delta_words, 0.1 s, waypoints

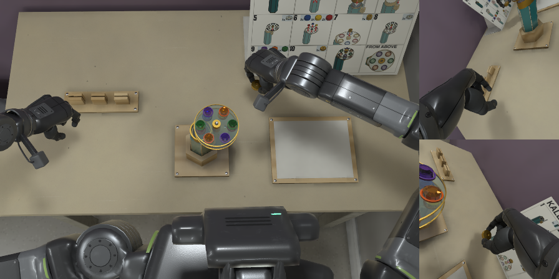R 119 954 447, 0 100 0, -61 0 79, 10, tips 15 29 124, 15 63 125, 7 45 63, -10 42 56, -22 42 51. L -328 963 334, -1 100 0, -66 -1 -76, 13, tips 15 -27 125, 15 -67 125, 7 -44 74, -10 -40 66, -21 -39 60. Base. Camera 1091, 1 95 31, 100 -1 0

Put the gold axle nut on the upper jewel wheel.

R left 6 up 33 near 10 cw 4 close 10t501513497i502487496m500499501r500500500l500500500 L up 1 cw 1 close 1t500500499i500501500m500500500r500500500l499499499 B500500500
